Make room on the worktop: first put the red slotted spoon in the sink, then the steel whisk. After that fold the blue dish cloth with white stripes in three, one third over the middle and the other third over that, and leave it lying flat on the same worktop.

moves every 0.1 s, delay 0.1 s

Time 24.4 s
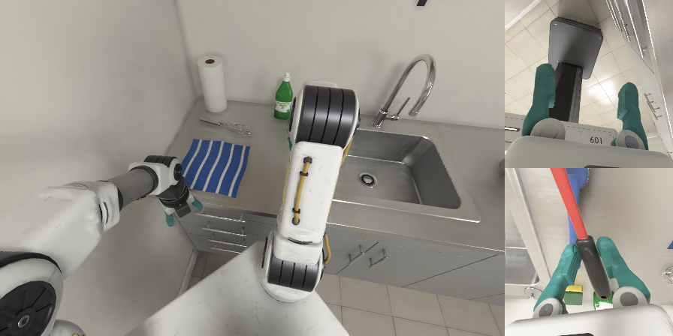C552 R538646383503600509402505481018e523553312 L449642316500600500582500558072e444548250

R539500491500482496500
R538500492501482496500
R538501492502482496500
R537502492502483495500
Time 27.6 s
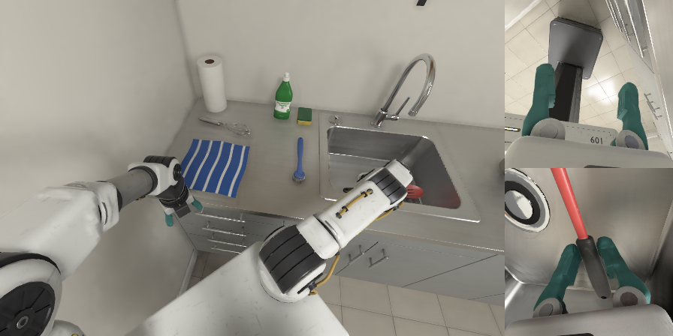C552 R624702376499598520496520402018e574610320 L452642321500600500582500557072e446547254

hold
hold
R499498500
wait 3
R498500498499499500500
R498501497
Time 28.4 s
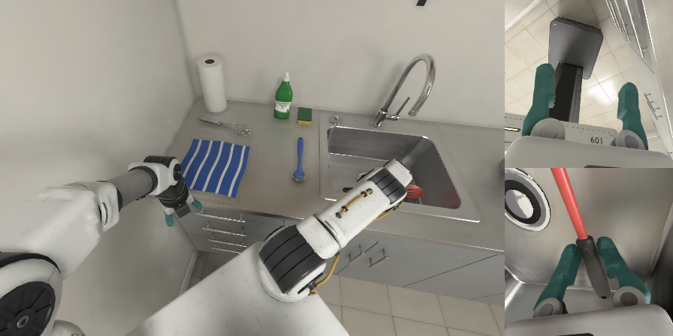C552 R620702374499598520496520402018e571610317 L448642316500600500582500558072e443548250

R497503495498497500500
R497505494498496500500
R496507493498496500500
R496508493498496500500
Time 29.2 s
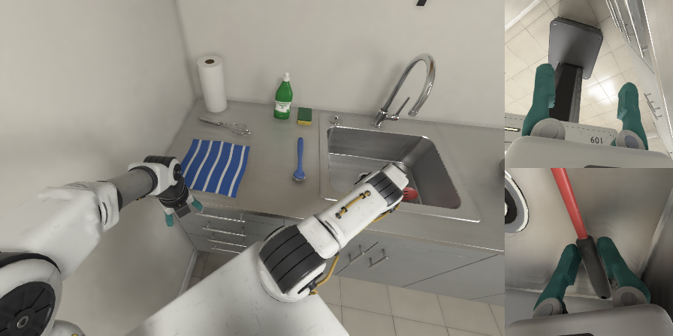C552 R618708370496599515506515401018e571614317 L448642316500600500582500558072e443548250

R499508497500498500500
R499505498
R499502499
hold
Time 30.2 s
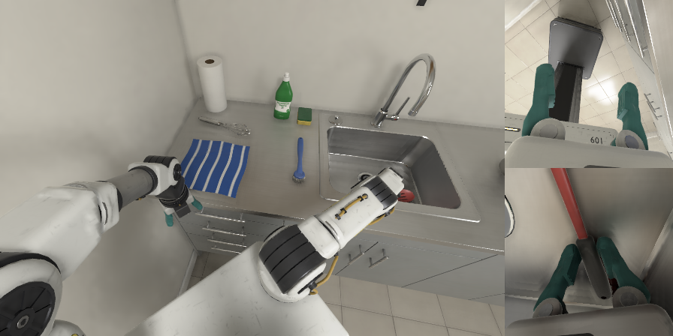C552 R618712370495599514508514401018e570619317 L448642316500600500582500558072e443548250

hold
hold
hold
R499499499500500500509
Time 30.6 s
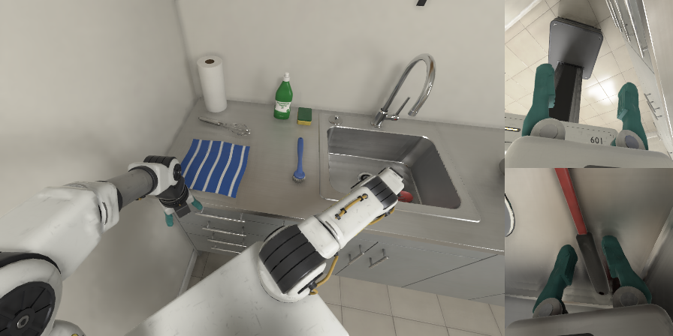C552 R618712370495599514508514401029e570619317 L448642316500600500582500558072e443548250

hold
hold
hold
hold
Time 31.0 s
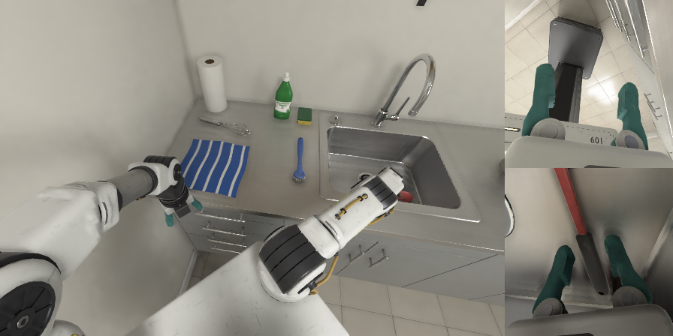C552 R618712370495599514508514401038e570619318 L448642316500600500582500558072e443548250

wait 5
R499494499
R498488499
R498481499
R497476499500501500500
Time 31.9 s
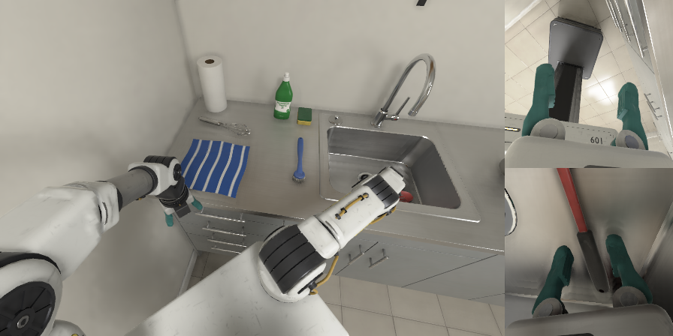C552 R618710370495599514508514401038e571616317 L448642316500600500582500558072e443548250

R497472500
R497472500500501501500
R498477500
R498484499
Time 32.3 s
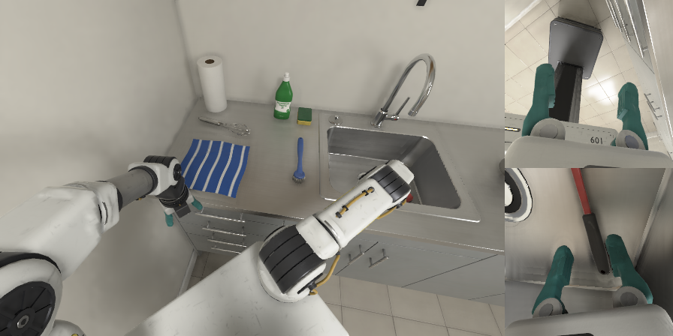C552 R617701370496599514507514401038e571606317 L448642316500600500582500558072e443548250

R499490499
R499496499500500500500
hold
R499499499
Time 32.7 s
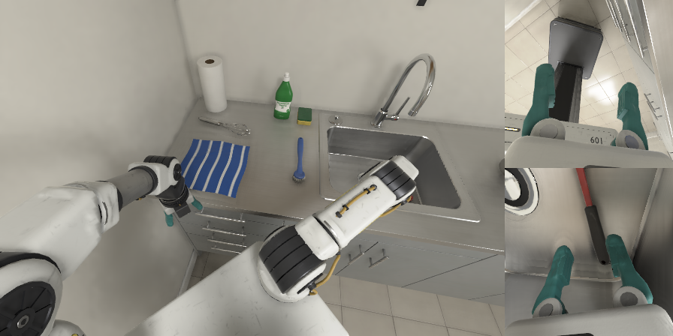C552 R617697370495599514507514401038e571603316 L448642316500600500582500558072e443548250

hold
hold
R499490499
R499480499501501500500
R497468500501502500500
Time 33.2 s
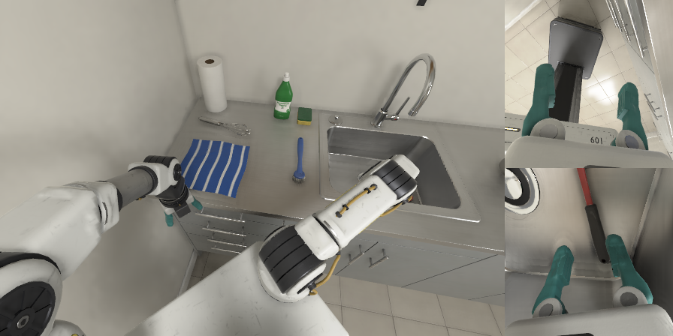C552 R616694370495599514507515401038e571602316 L448642316500600500582500558072e443548250

R494459500501503500500
R489451501501504500500
R484447502502505500506
R476447504502505501500
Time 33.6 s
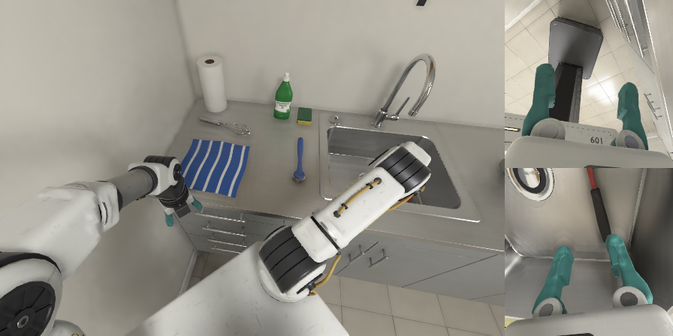C552 R614678370497599516502516401038e568589314 L448642316500600500582500558072e443548250

R469451505502506501500
R461457508503506502500
R455463511503506502500
R452468513503506503500
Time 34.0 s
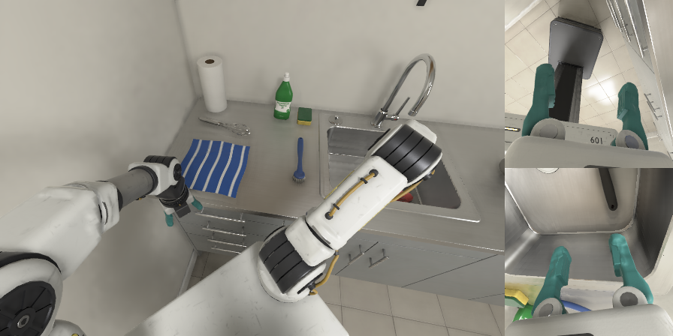C552 R601660373497598521494521402044e560571310 L448642316500600500582500558072e443548250

R450473515503506503506
R449479516503506503500
R446483517502506504500
R446490517502506504500
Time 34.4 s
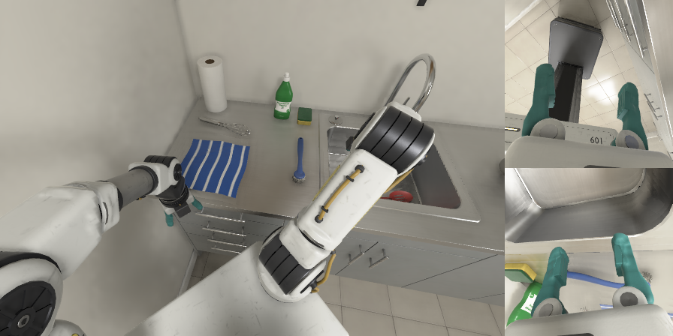C552 R582650379496597525485524404050e549561308 L449642316500600500582500558072e443548250

R446495517502506505500
R445498519502505505500
R445497520502505505505
R445497522502506506500
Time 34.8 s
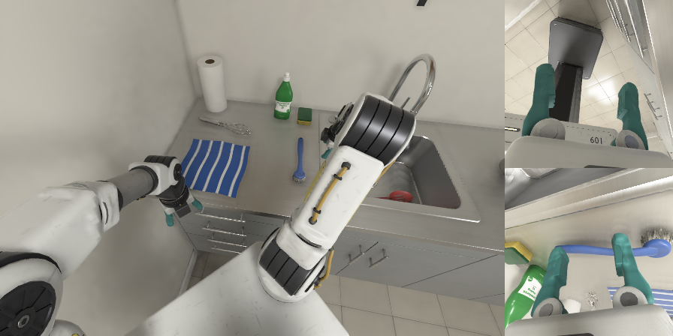C552 R561649387493596528476526406050e541557309 L449642316500600500582500558072e444548250

R447497522503506506500
R447498523503505506500
R447498524503505506500
R446498525502505506500
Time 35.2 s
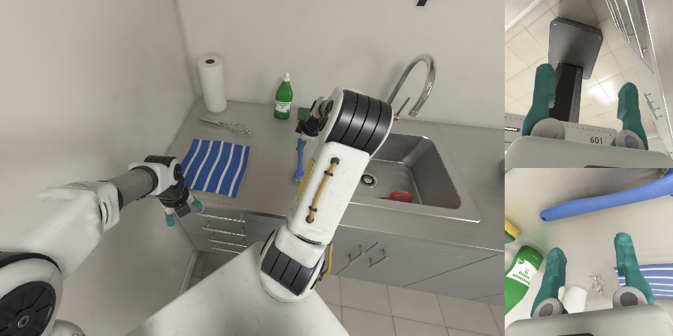C552 R539648396488594532467526409055e535557313 L449642316500600500582500558072e444548250

R447498525502505506500
R448498525502505506500
R449499525503504506506
R449499525503504506500
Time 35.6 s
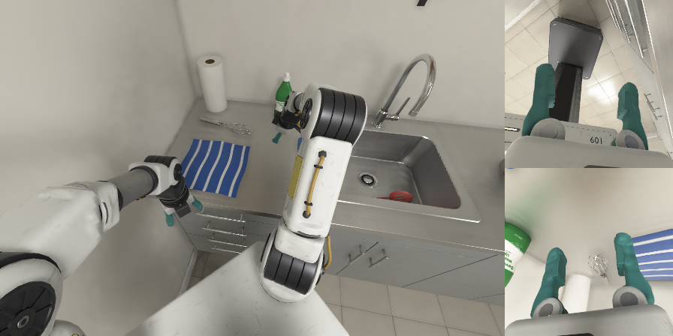C552 R519648406483592535458525413059e529559320 L449642316500600500582500558072e444548250

R450500525502504505500
R450502526501504505500
R451505527501503505500
R453507528501503505500
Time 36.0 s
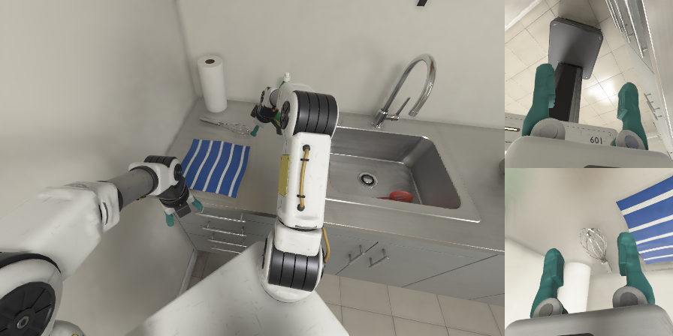C552 R498649417478590537452523415061e521565327 L449642316500600500582500558072e444548250

R454508528501503504500
R457509526500503504500
R462509523500502504500
R470507518501501503500
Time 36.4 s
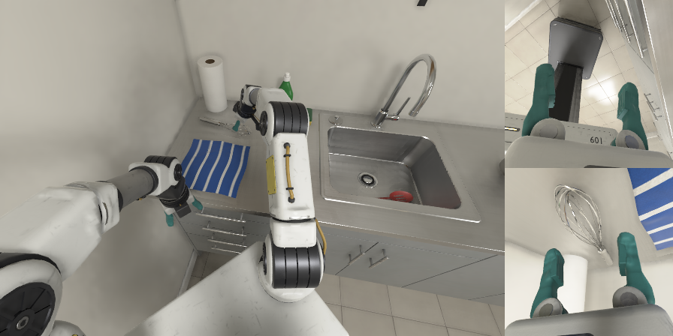C552 R486652431475589538447520417061e516576340 L452642321500600500582500557072e446547254

R479505513501501502500
R489502506
hold
R500499499
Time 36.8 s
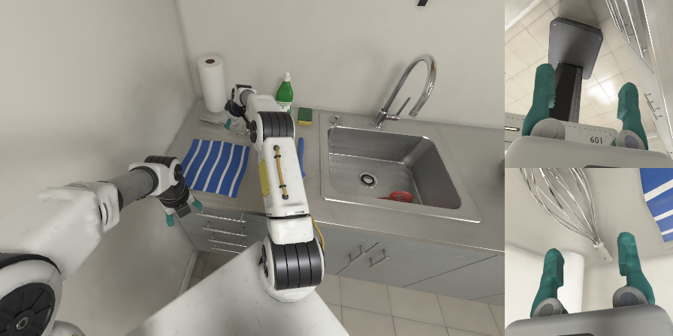C552 R477655437473589538445518418061e511585344 L452642320500600500582500557072e447547254

hold
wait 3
R501498498
hold
hold
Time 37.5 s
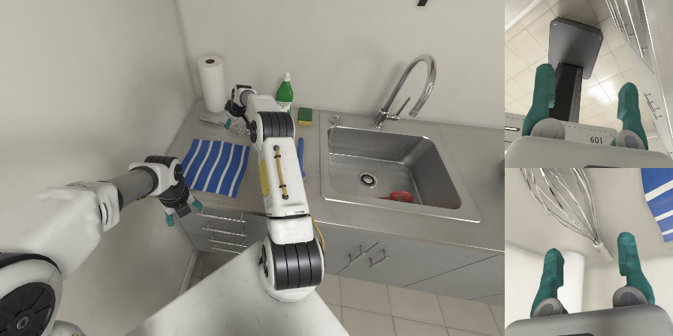C552 R477655437473588538445518418061e511585344 L452642320500600500582500557072e447547254

hold
R499501500
R497504501501500500493
R496508503
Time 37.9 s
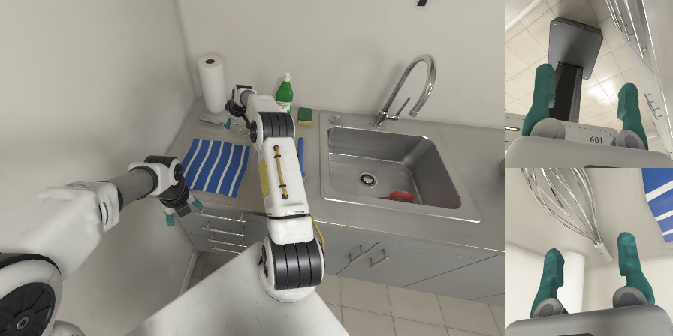C552 R477655437473588538445518418061e511585344 L452642320500600500582500557072e447547254

R495510505502500501500
R495512506
R494513506502500500493
R494515506501500500500
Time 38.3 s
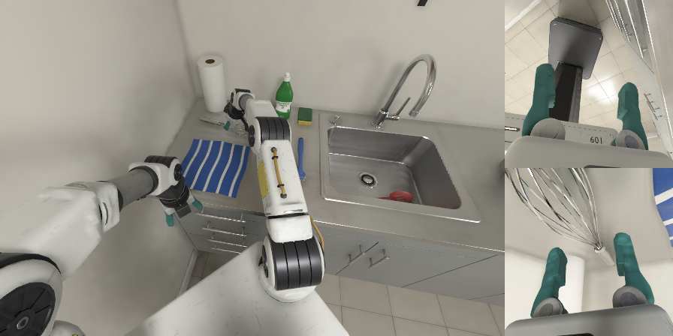C552 R475660440472588539445519419049e509590346 L452642320500600500582500557072e447547254

R494516507
R494515507
R495513505
R496510503
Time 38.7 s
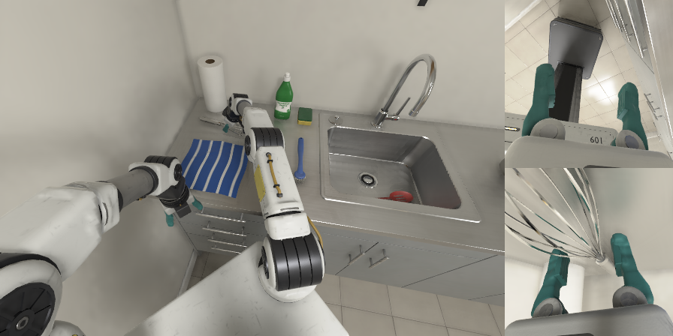C552 R473667443472587540445519419048e507600348 L452642320500600500582500557072e447547254

R497507502
hold
hold
hold
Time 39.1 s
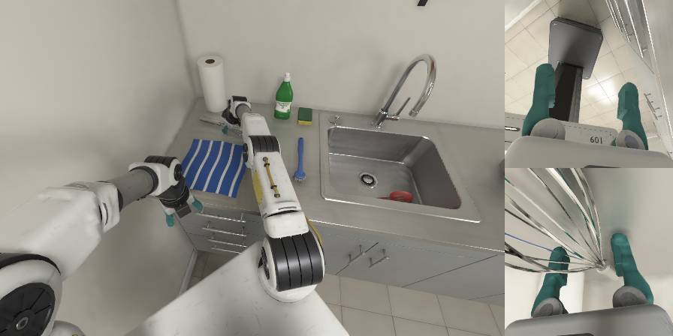C552 R472670444472587540445520419048e505608348 L452642320500600500582500557072e447547254

hold
hold
R500499498500500500492
hold
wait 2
